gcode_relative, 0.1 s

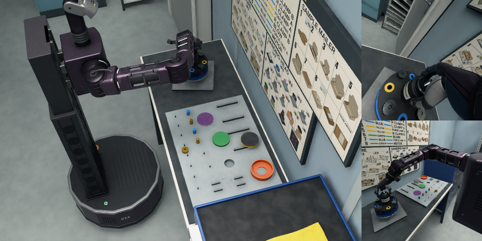R 514 80 159, -1 1 -100, 62 79 1, 44, tips 12 11 104, 20 68 105, 5 68 105, -9 36 47, -18 35 43. Base. Camera 129 -1400 1577, 12 61 -78, 96 -28 -7

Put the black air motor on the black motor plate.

G91 G1 X0.0 Y0.0 Z0.0 A0.0 B0.0 C0.0 S29.5
